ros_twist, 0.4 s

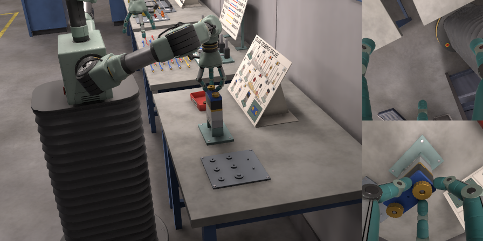R 490 -164 197, 0 0 -100, 98 22 0, 38, tips 0 -27 147, 23 13 147, -23 13 146. L 305 336 323, 0 0 -100, 0 -100 0, 142, tips 0 82 147, 71 -41 147, -71 -41 147. Base. Camera 21 -1684 864, 19 87 -45, 97 -25 -7

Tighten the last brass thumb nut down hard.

right_twist: {linear: {x: -0.001, y: -0.001, z: 0.002}, angular: {x: 0.00, y: 0.00, z: -0.27}}
right_gripper: {position: 0.027}
right_thumb: {thumb_x: 0.000, thumb_y: 0.012, thumb_z: -0.003}
right_index: {index_x: -0.012, index_y: -0.007, index_z: -0.005}
right_middle: {middle_x: 0.012, middle_y: -0.007, middle_z: -0.004}
left_twist: {linear: {x: 0.000, y: 0.000, z: 0.000}, angular: {x: 0.00, y: 0.00, z: 0.00}}
left_gripper: {position: 0.142}
left_thumb: {thumb_x: 0.000, thumb_y: 0.000, thumb_z: 0.000}
left_index: {index_x: 0.000, index_y: 0.000, index_z: 0.000}
left_middle: {middle_x: 0.000, middle_y: 0.000, middle_z: 0.000}
cmd_vel: {linear: {x: 0.000, y: 0.000}, angular: {z: 0.000}}
